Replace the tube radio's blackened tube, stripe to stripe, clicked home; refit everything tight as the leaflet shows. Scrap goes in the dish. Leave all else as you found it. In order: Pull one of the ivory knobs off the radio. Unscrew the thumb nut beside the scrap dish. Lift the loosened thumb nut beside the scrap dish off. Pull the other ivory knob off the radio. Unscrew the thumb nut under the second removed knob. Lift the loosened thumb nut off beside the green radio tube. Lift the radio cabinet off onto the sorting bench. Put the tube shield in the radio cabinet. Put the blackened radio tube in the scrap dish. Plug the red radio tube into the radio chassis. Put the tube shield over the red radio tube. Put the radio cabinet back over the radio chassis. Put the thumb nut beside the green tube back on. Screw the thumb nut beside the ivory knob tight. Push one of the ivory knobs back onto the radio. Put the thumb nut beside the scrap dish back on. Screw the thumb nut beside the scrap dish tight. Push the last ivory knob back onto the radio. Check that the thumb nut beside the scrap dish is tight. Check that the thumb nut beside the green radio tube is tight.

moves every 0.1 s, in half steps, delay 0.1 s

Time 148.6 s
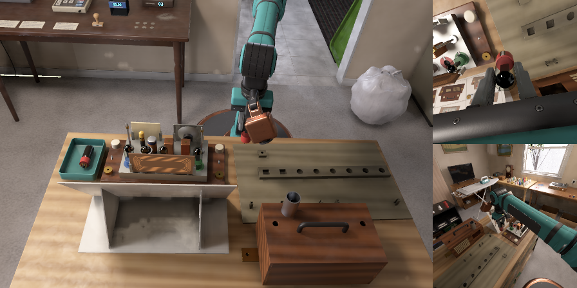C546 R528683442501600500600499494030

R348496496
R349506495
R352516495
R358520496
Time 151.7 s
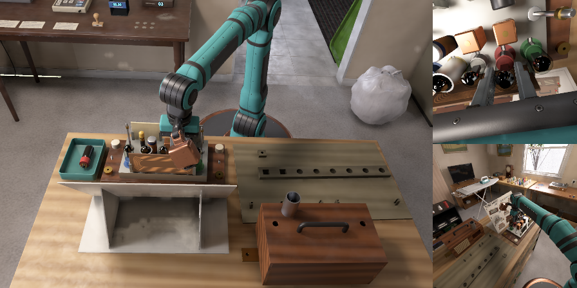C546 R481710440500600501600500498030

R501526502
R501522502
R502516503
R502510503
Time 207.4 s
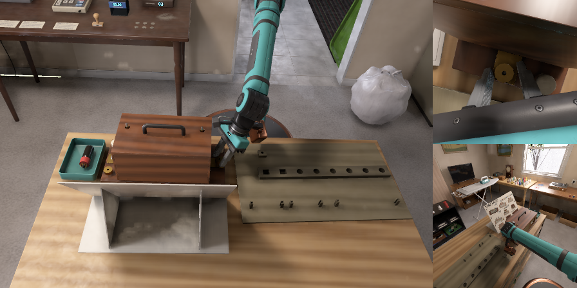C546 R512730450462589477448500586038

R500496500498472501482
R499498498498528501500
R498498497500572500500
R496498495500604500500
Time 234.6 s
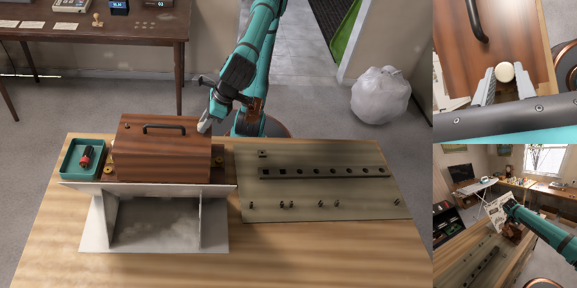C546 R497697456459591500501500600029

hold
hold
R500498503500500500517
hold
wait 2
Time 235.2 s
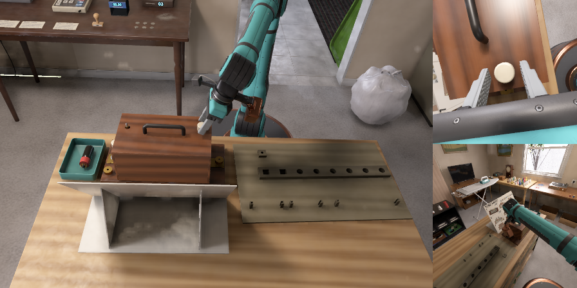C546 R497697456460591501501500600046

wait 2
R500472503
R498448504499504498500
R489434506495518496500
R476436508492536493500
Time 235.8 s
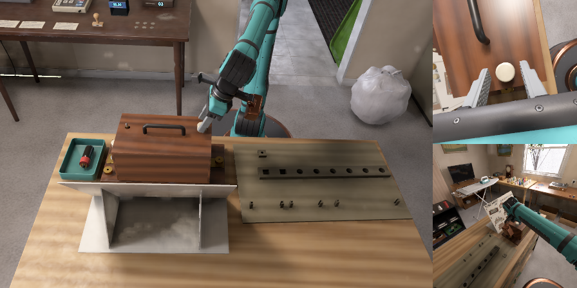C546 R497693456460592501502500600046

R461450511488562487500
R448464514482580483500
R439474515480594480500
R435478516478600481500
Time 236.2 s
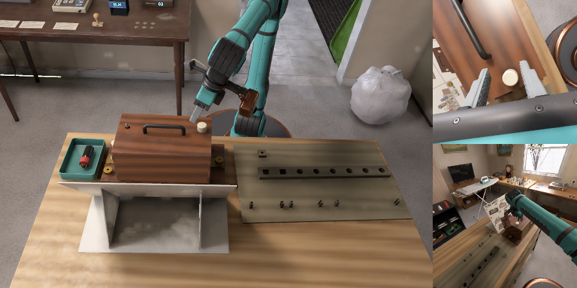C546 R490686457469595506538506592046

R435480516480602480500
R434480515479604478500
R434482512477602479500
R434482509477602479500
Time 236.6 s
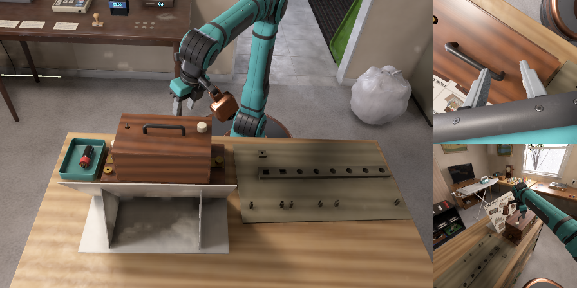C546 R481683459482598509577508564046

R436484505477602479500
R433486500480602480500
R422490493488592484500
R408492486496582488500
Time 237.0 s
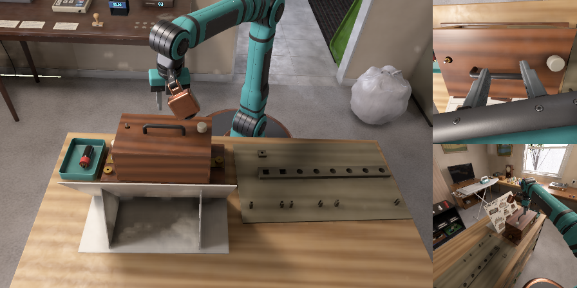C546 R469681459498600502600502508046

R385500473506576491500
R366506460512578493500
R351512451517580492500
R344516444520582493500
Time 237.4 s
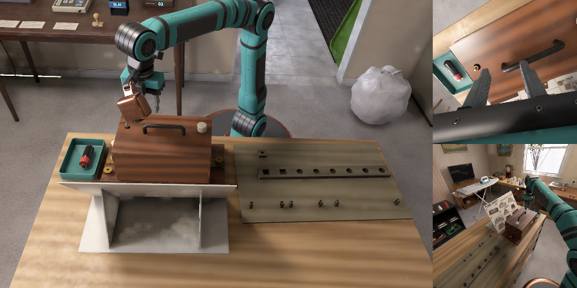C546 R451681454505600506595497468046

R344520441520584493500
R350530442518586491500
R379558445518590487500
R413588453516590481503
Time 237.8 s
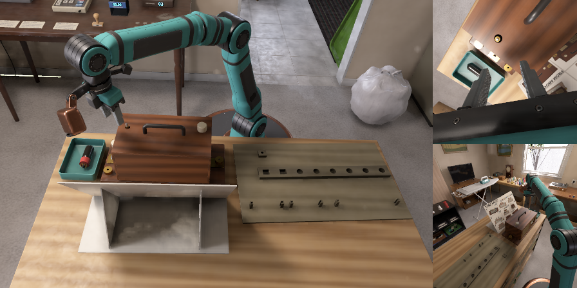C546 R428686445514598511571498429046

R454616462515588476500
R485632469514584472496
R505640474513580470500
R512640476513576470500
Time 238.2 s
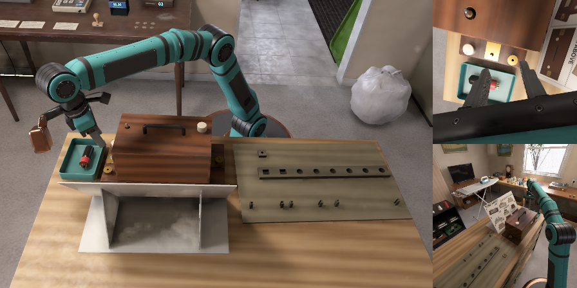C546 R422702440529595509537497407045

R513622480509566476500
R511596484507552480500
R508560491503534488500
R505530496501518494503
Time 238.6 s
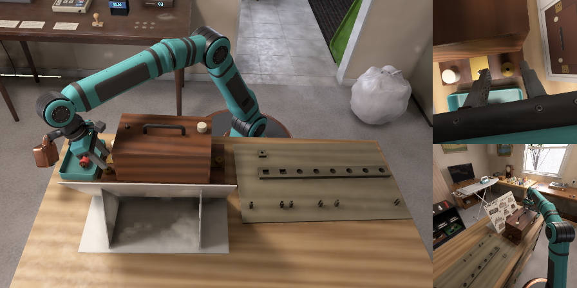C546 R424721436544590501502500400045

hold
hold
R501498502500500500496
hold
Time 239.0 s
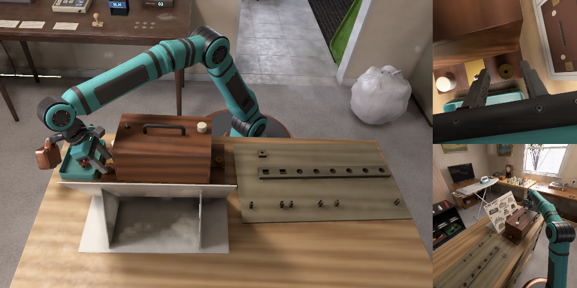C546 R424723436545589499499500400047

hold
hold
R501512502
R501528504500500500496
R501542504
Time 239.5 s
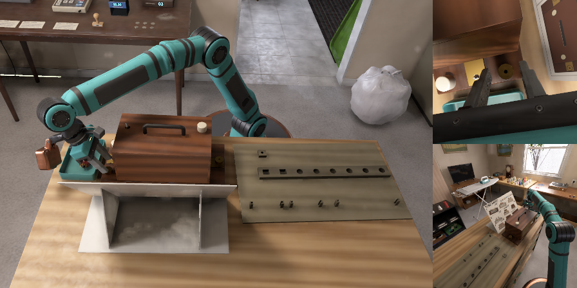C546 R424725436545589500499500400040

R499544506
R501534504
hold
hold
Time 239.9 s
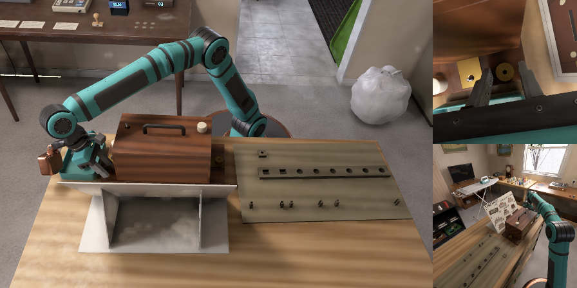C546 R424730436545589500499500400040

R502500503498500501460
hold
hold
R501496502
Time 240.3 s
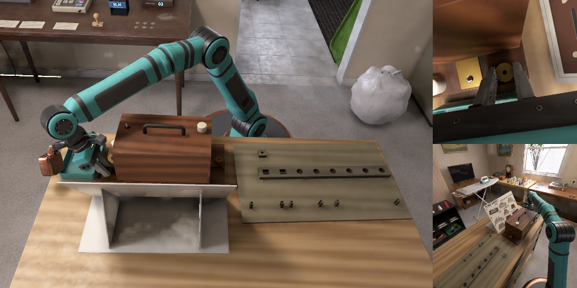C546 R424731436545589500499500400026

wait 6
R501474504
R497456512
R481452539
R469462565
